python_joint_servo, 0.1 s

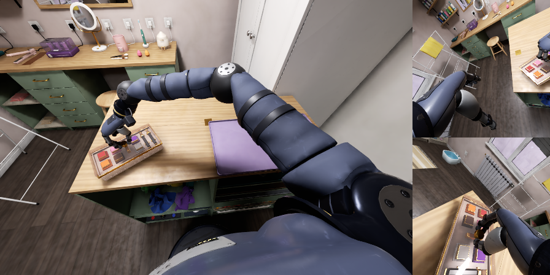R joints 93 -1 -107 61 127 -46 -43, 551 154 80, 0 1 -100, -1 100 1, 18, tips 15 29 124, 25 61 125, 6 61 125, -10 43 56, -22 42 51. L joints 85 96 -47 126 87 -94 44, 379 420 310, 1 0 -100, -97 -26 -1, 96, tips 15 12 123, 21 -106 124, 4 -106 125, -13 -107 122, -28 -104 102. Torso joints 687. Camera 119 -29 533, 58 -23 -78, -37 -93 0
right.servo_j([1.630, -0.011, -1.873, 1.064, 2.220, -0.810, -0.756])
right.gripper.move(0.018)
right.move_thumb(0.015, 0.029, 0.124)
right.move_index(0.025, 0.061, 0.125)
right.move_middle(0.006, 0.061, 0.125)
right.move_ring(-0.010, 0.043, 0.056)
right.move_little(-0.022, 0.042, 0.051)
left.servo_j([1.491, 1.668, -0.824, 2.200, 1.510, -1.646, 0.763])
left.gripper.move(0.096)
left.move_thumb(0.015, 0.012, 0.123)
left.move_index(0.021, -0.106, 0.124)
left.move_middle(0.004, -0.106, 0.125)
left.move_ring(-0.013, -0.107, 0.122)
left.move_little(-0.028, -0.104, 0.102)
torso.move(0.687)

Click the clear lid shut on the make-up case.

right.servo_j([1.605, -0.022, -1.875, 1.040, 2.214, -0.810, -0.771])
right.gripper.move(0.003)
right.move_thumb(0.017, 0.046, 0.119)
right.move_index(0.022, 0.053, 0.122)
right.move_middle(0.006, 0.054, 0.122)
right.move_ring(-0.011, 0.042, 0.056)
right.move_little(-0.021, 0.041, 0.052)
left.servo_j([1.488, 1.663, -0.827, 2.192, 1.506, -1.644, 0.760])
